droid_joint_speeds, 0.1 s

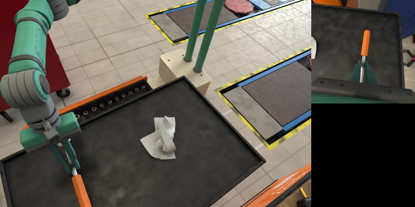R joints -17 87 -85 61 90 -73 -13, 591 621 977, 0 34 -94, 100 -1 0, 13. Camera 506 898 1583, -33 -48 -81, -87 50 6

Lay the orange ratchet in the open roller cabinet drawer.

[0.50, 0.16, -0.05, 0.87, -0.16, -0.02, 1.09, 1.00]
